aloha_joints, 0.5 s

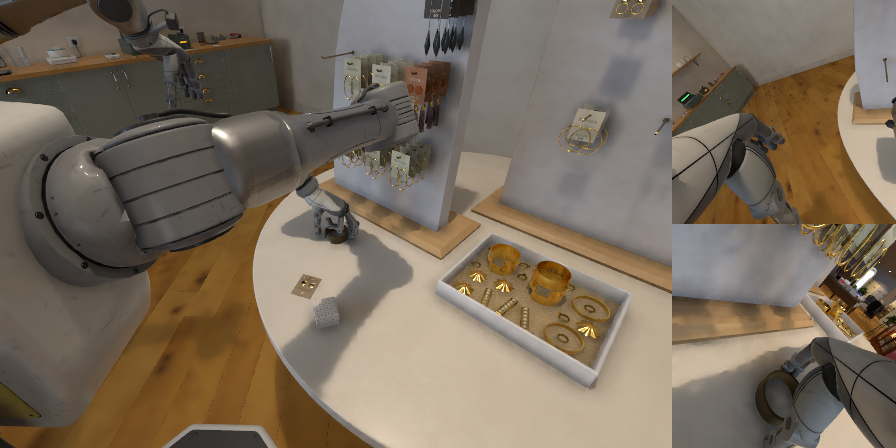R joints 72 53 -93 83 -110 94 -28, 577 -345 20, 0 0 -100, -23 -97 0, 84, tips 11 3 134, 25 104 137, 7 101 135, -11 43 71. L joints 96 39 -59 97 -112 97 -107, 597 -15 392, 0 0 -100, -100 0 0, 104, tips 9 10 133, 25 -112 135, 6 -113 135, -11 -113 131. Torso joints 680. Camera -167 -401 584, 81 6 -59, 4 -100 -4
[1.683, 0.684, -1.024, 1.687, -1.961, 1.693, -1.860, 1.00, 0.009, 0.010, 0.133, 0.025, -0.112, 0.135, 0.006, -0.113, 0.135, -0.011, -0.113, 0.131, 1.249, 0.926, -1.619, 1.451, -1.919, 1.648, -0.488, 0.81, 0.011, 0.003, 0.134, 0.025, 0.104, 0.137, 0.007, 0.101, 0.135, -0.011, 0.043, 0.071, 0.680]

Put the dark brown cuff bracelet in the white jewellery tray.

[1.683, 0.684, -1.024, 1.687, -1.961, 1.693, -1.860, 1.00, 0.009, 0.010, 0.133, 0.025, -0.112, 0.135, 0.006, -0.113, 0.135, -0.011, -0.113, 0.131, 1.249, 0.926, -1.619, 1.451, -1.919, 1.647, -0.488, 0.60, 0.013, 0.015, 0.134, 0.026, 0.095, 0.136, 0.007, 0.089, 0.135, -0.010, 0.043, 0.072, 0.680]
